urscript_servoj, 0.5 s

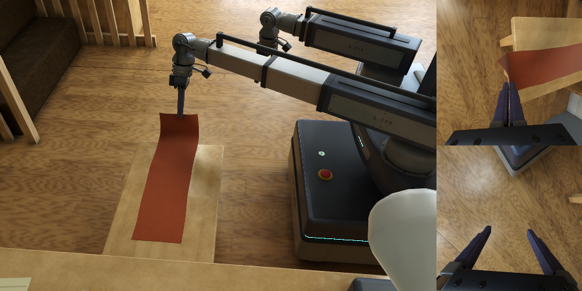R joints 28 5 5 0 -90 12, 414 -363 367, 0 0 -100, 64 76 1, 80. L joints -28 152 170 -20 -95 25, 706 -84 382, 7 34 -94, 1 94 35, 2. Torso joints 116. Camera 508 859 1186, 5 -70 -71, -100 -8 0
servoj([0.4904, 0.005, 0.005, 0.0051, -1.5675, 0.2094]) # right
rq_move(0) # right
servoj([-0.4829, 0.152, 0.170, -0.3459, -1.6666, 0.4449]) # left
rq_move(249) # left
set_torso([0.116])

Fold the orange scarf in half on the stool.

servoj([-0.3259, 0.130, 0.147, 0.0082, -1.4978, 0.3180]) # left
rq_move(255) # left
